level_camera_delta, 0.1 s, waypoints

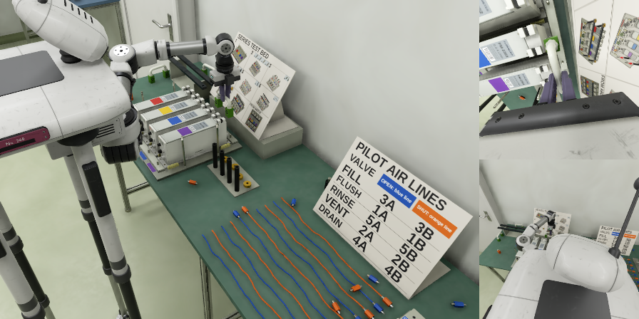R -53 879 1451, -1 100 0, 85 1 52, 12. Base. Camera 1082, 0 64 77, 100 -1 0

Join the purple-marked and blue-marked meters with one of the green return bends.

R501554505500507500488 B500500500
